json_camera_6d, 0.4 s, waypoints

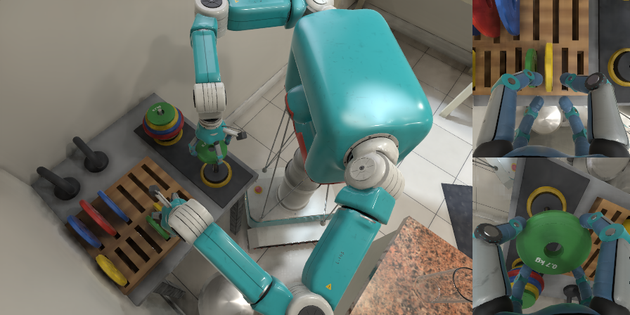R -72 -30 853, -5 51 86, -91 33 -25, 86, tips 0 -48 123, 52 0 123, 0 51 123, -47 0 123. L -174 152 774, -39 11 91, 2 -99 13, 34, tips 0 24 123, 24 0 123, 0 -24 123, -24 0 123. Base. Camera 1670, 2 -47 -88
{"right": {"position": [-0.072, -0.030, 0.853], "rotation": [0.411, 0.795, -0.446, -0.910, 0.331, -0.249], "gripper": 0.086, "thumb": [0.000, -0.048, 0.123], "index": [0.052, 0.000, 0.123], "middle": [0.000, 0.051, 0.123], "ring": [-0.047, 0.000, 0.123]}, "left": {"position": [-0.174, 0.152, 0.774], "rotation": [-0.920, -0.067, -0.386, 0.018, -0.991, 0.130], "gripper": 0.034, "thumb": [0.000, 0.024, 0.123], "index": [0.024, 0.000, 0.123], "middle": [0.000, -0.024, 0.123], "ring": [-0.024, 0.000, 0.123]}, "base": [0.000, 0.000, 0.000]}

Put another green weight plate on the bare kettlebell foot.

{"right": {"position": [-0.066, -0.026, 0.868], "rotation": [0.407, 0.807, -0.428, -0.913, 0.354, -0.202], "gripper": 0.071, "thumb": [0.000, -0.021, 0.117], "index": [0.011, -0.004, 0.113], "middle": [-0.002, 0.011, 0.113], "ring": [-0.006, -0.004, 0.110]}, "left": {"position": [-0.186, 0.163, 0.811], "rotation": [-0.920, -0.067, -0.387, 0.017, -0.991, 0.132], "gripper": 0.034, "thumb": [0.000, 0.024, 0.123], "index": [0.023, 0.000, 0.123], "middle": [0.000, -0.023, 0.123], "ring": [-0.023, 0.000, 0.122]}, "base": [0.000, 0.000, 0.000]}
